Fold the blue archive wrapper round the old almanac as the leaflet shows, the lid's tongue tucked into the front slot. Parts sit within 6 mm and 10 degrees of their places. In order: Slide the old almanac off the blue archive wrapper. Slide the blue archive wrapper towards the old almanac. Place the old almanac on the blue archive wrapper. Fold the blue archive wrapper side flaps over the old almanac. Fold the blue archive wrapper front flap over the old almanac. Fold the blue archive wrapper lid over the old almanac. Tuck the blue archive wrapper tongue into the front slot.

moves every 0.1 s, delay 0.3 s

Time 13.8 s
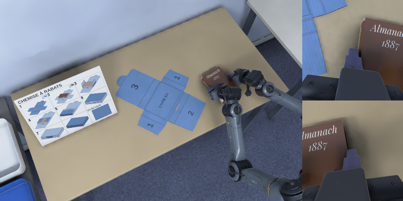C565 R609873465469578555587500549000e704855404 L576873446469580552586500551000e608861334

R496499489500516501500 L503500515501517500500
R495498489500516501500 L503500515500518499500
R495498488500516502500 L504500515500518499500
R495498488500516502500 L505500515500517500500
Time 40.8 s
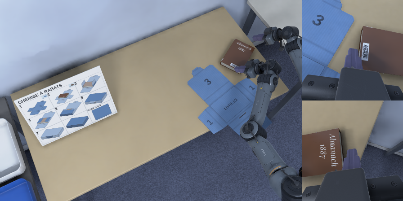C565 R648865525439570537553501585000e699836417 L615864472440571537552500585000e616832368

Re515500508
Re515499509
R497503500e514497509 L497503501
R492508502e510494509 L491508504
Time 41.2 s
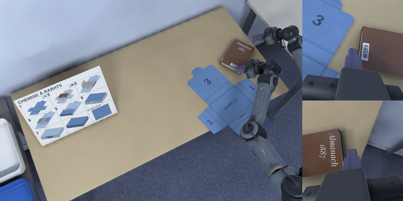C565 R648865525439570538553501585000e704837419 L615864472440571537552500585000e616832368

R485514504 L485513507
R479519505500499501500 L481518510
R479520504 L482519513
R483517502 L488516514
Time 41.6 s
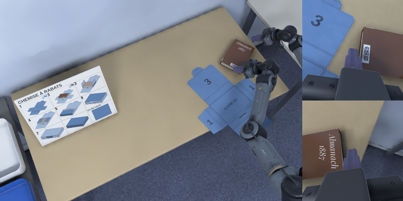C565 R646867526439570538553501585000e709835423 L613867473440571537552500585000e616832368

R488511498 L497510514
R491505494 L503504512
R494502493 L505500509
L505499506
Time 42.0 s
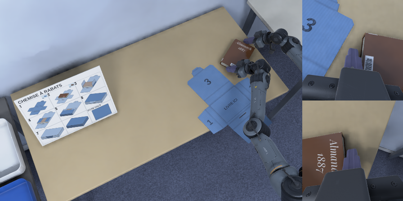C565 R637875527438569537552502585000e708829426 L606874478440571537552500585000e620829370

R493499491 L505496502
R492492483499500500500 L502490494501502499500
R490487472499502500500 L499484484501503499500
R488488459500504500500 L496483473501504500500
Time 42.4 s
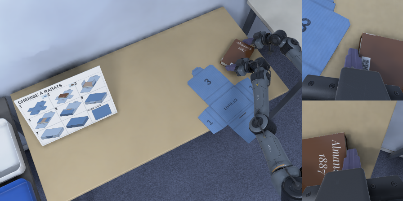C565 R637875526439569538553501585000e707830425 L606875481440571536552501585000e625825373

R488491451500504501500 L494485467501505500500
R488493448499504501500 L493488464502506499500
R487493449499505501500 L493489464502506499500
R487492449500505501500 L492490463501506500500
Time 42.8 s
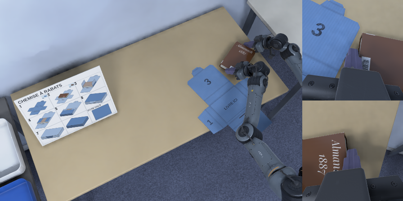C565 R635870515441570541557500582000e705842416 L603870471441571538556501583000e612834365

R488493449500504500500 L492492463501505500500
R489495448499505500500 L493494463501505499500
R490497448499505501500 L493496463501506499500
R490498448499505501500 L494498463501505499500
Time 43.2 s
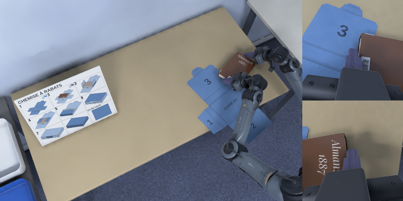C565 R633867495444569546563500577000e705857399 L597867453445571544563501578000e596845349

R489500448500505501500 L494499463501505500500
R488501449500504501500 L494499464501506500500
R488502450499504501500 L494500464501506499500
R487502449499505501500 L494500464501505499500
